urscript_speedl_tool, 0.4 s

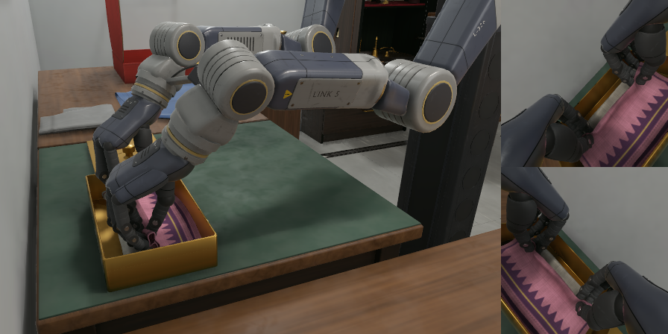R -182 317 623, 4 100 -6, -76 -1 -66, 0, tips 16 42 123, 21 55 126, 4 53 125, -12 49 122, -27 50 109. L -132 317 501, -1 100 6, 100 1 9, 0, tips 16 -42 123, 21 -55 127, 4 -52 125, -12 -47 121, -27 -49 109. Base. Camera 359, 1 41 91, 100 -1 0

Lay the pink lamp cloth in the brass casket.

speedl(in_tool([-0.006, 0.022, 0.013, -0.10, -0.05, -0.01]), a=5) # right
rq_move(255) # right
set_thumb([0.000, 0.000, 0.000]) # right
set_index([0.000, 0.000, 0.000]) # right
set_middle([0.000, 0.000, 0.000]) # right
set_ring([0.000, 0.000, 0.000]) # right
set_little([0.000, 0.000, 0.000]) # right
speedl(in_tool([-0.005, -0.019, 0.009, 0.09, -0.04, 0.01]), a=5) # left
rq_move(254) # left
set_thumb([0.000, 0.000, 0.000]) # left
set_index([0.000, 0.000, 0.000]) # left
set_middle([0.000, 0.000, 0.000]) # left
set_ring([0.000, 0.000, 0.000]) # left
set_little([0.000, 0.000, 0.000]) # left
set_base([0.000, 0.000, 0.000])
